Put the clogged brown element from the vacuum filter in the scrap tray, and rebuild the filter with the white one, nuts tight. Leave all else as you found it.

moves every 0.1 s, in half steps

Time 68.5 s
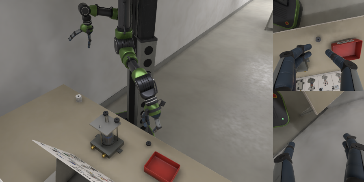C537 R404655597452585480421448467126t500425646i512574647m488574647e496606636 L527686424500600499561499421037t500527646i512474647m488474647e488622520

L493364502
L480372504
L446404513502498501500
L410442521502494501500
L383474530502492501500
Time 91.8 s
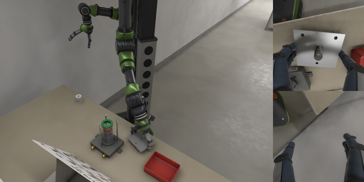C537 R404655597452585480421448467126t500425646i512574647m488574647e496606636 L516716427500600500562500421110t500562646i512435647m488435647e489622517

hold
hold
hold
L499500502500502500500t500478502i500519503m500520503
Lt500493501i500506501m500507501
Lt500501500i500499500m500499500
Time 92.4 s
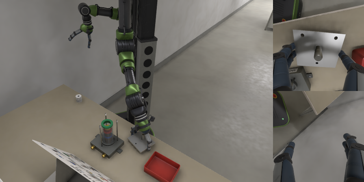C537 R404655597452585480421448467126t500425646i512574647m488574647e496606636 L516717427500600500561500421110t500563646i512435647m488435647e489622516

L500494500500500500500t500502500i500498500m500498500
L500468500t500503500i500497500m500497500
L500434500t500503500i500496500m500496500
L499400502t500510500i500494500m500494500
L501378504m500495500
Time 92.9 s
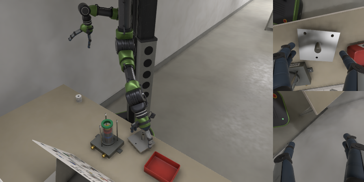C537 R404655597452585480421448467126t500425646i512574647m488574647e496606636 L516708427500600500561500421122t500569645i512429647m488429646e489622520

L501366502
L499360502
L500360500
L493364502502498501500t500495500i500504500m500505500
L469382499502490501500t500488500i500512500m500512500
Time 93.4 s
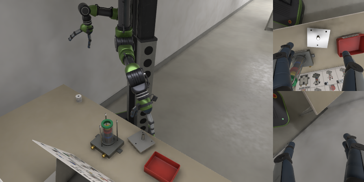C537 R404655597452585480421448467126t500425646i512574647m488574647e496606636 L516680427500600499561500421126t500574645i512427647m488427647e487621526

L436408498500482500500t500488500m500512500
L401444498500472500500t500489500i500510500m500511500
L378474497500468500500t500489500i500510500m500511500
L366492496502464501500t500489500i500511500m500511500
L364498495501462502500t500489500i500511500m500511500
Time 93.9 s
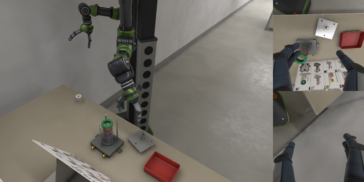C537 R404655597452585480421448467126t500425646i512574647m488574647e496606636 L497668426500600499574499433094t500556646i512444647m488446647e491622524

L366502496501462502500t500489500i500510500m500510500
L375504494499464502500t500496500i500504500m500505500
L403518496500474500500t500496500i500504500m500505500
L436530498502484501500t500499500i500500499m500501500
L468530501502492501500t500492500i500505500m500506500
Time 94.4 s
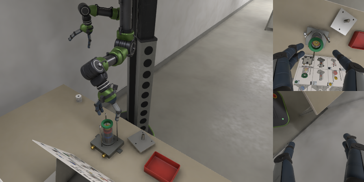C537 R404655597452585480421448467126t500425646i512574647m488574647e496606636 L474670424501600500587499451076t500547646i512453647m488455647e490622513

Lt500498500i500502500m500501500
Lt500493500i500506500m500506500
L501500502499500502500t500502500i500501500m500499500
hold
hold
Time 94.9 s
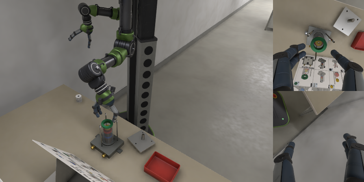C537 R404655597452585480421448467126t500425646i512574647m488574647e496606636 L472672424500600500588500453069t500543646i512457647m488458647e490622513

hold
hold
hold
L502522501
L502544501
L502562501
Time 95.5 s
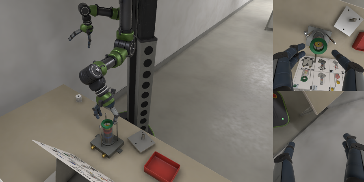C537 R404655597452585480421448467126t500425646i512574647m488574647e496606636 L472677424500600500588500453071t500545646i512457647m488457647e490622513

L500566500
L500562500
L500554500
L499536502
hold
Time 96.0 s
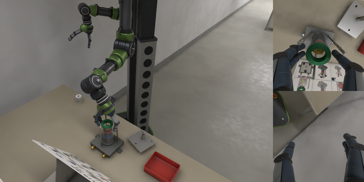C537 R404655597452585480421448467126t500425646i512574647m488574647e496606636 L472688424500600500588500453071t500545646i512457647m488457647e489622512

hold
Lt500496500i500504500m500504500
Li500505500m500505500
Lt500495500
Lt500495500i500505500m500505500
